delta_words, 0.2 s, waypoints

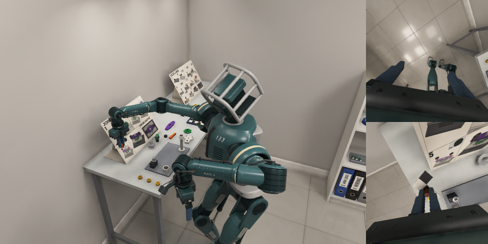R -383 914 1253, 0 100 0, 59 0 81, 12. L -18 831 722, 0 100 0, -32 0 95, 110. Base. Camera 1096, -1 52 85, 100 3 0

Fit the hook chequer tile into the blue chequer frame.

R right 4 up 14 away 4 cw 24 close 12 L right 0
